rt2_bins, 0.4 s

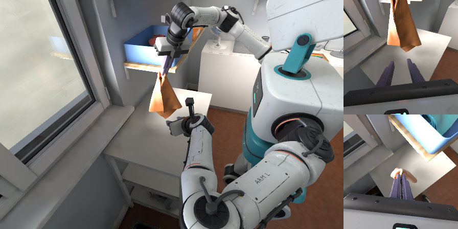R 529 -65 1187, 38 -19 -90, -68 -72 -13, 4. L 444 56 1013, 57 -58 -59, -71 -70 0, 44. Base. Camera 254 578 1545, 27 -70 -66, -94 -34 -2

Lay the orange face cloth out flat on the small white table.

0 128 128 128 128 128 128 255 145 96 116 133 132 169 175 128 128 128
